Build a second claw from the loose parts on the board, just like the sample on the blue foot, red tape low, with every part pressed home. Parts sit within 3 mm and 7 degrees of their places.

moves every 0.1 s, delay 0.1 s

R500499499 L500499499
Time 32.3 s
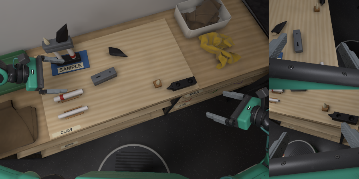C570 R578669299438565544567514573110e649709238 L434667324576561522519511402110e343670241

B500505500
B499518500
B498534500
B498544500
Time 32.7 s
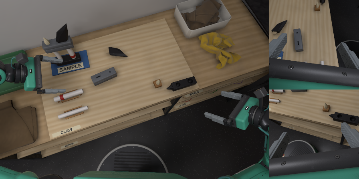C570 R576669299438565544567514573110e646709238 L433666324576562522519511402110e340670241

B498545500
B498536500
B499521500
hold
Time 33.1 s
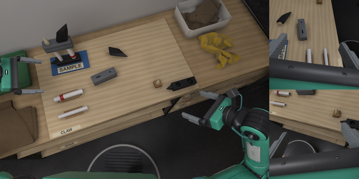C570 R554668298439566544567514573110e629709237 L411667323577561522519511402110e323670241

hold
hold
hold
hold
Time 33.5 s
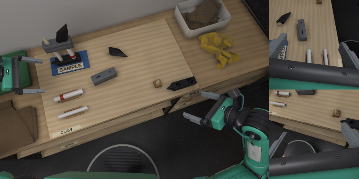C570 R557669298438565544567514573110e627709237 L413667323576561522519511402110e321670241

hold
hold
R502500501500500500497
R504503509501502500507
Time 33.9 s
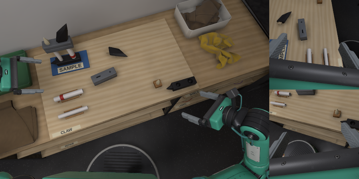C570 R556669298438565544567514573110e627709238 L412667323576561522519511402110e321670241

R506507520501503500494
R510513534501505499500
R513516544502507498488
R513519548503508499500
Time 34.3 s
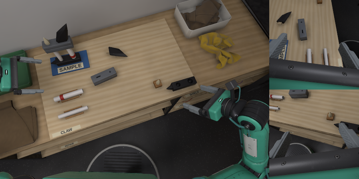C570 R559673310441565548571513570093e626710238 L412667323576561522519511402110e321670241

R512523548503509499494e491510509
R507528546503509498500
R501532543503509498493
R496537537503508499500
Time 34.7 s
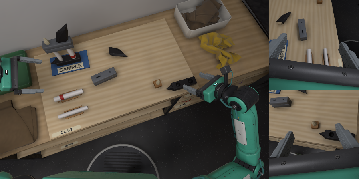C570 R562684330449565556579509561080e623713241 L412667323576561522519511402110e321670241

R491541532503508499493
R486543525503509498500e479527500
R481544517503509498496
R474544507503509499500
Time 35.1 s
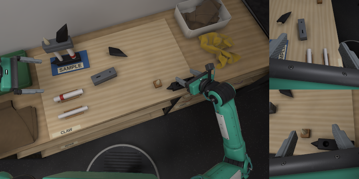C570 R557702343457564564585505552069e617722242 L412667323576561522519511402110e321670241

R471542497503509499500
R469538488503509499500
R470534484503508499500
R476526485502506499500
